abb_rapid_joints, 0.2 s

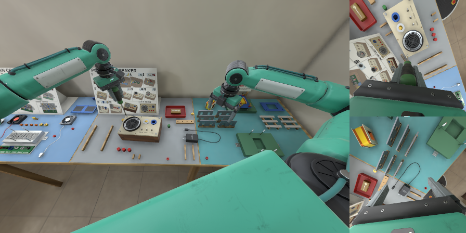R joints 76 79 -73 129 90 -94 -61, 425 -373 184, 0 0 -100, -94 -34 0, 110. L joints 94 23 -86 80 94 -96 -93, 658 81 231, -2 -1 -100, -48 88 0, 29. Torso joints 622. Base. Head -20 49. Camera 129 -29 608, 62 -23 -75, -34 -94 0
T_ROB_R: MoveAbsJ [76.4,79.0,-72.5,128.7,90.3,-94.5,-60.6], vmax, fine, tool0;
T_ROB_R: g_MoveTo 110.0;
T_ROB_L: MoveAbsJ [93.6,22.6,-86.3,80.3,93.7,-95.7,-93.1], vmax, fine, tool0;
T_ROB_L: g_MoveTo 28.8;
Set_torso [621.9];
Set_base [0.0,0.0,0.0];
Set_head [-20.1,48.7];

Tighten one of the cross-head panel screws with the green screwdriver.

T_ROB_R: MoveAbsJ [76.1,79.0,-72.8,128.7,89.9,-94.1,-60.6], vmax, fine, tool0;
T_ROB_L: MoveAbsJ [93.4,23.0,-86.4,80.8,93.5,-94.2,-64.1], vmax, fine, tool0;
T_ROB_L: g_MoveTo 0.0;
Set_torso [625.6];
Set_base [0.1,0.0,0.0];
Set_head [-20.2,48.7];
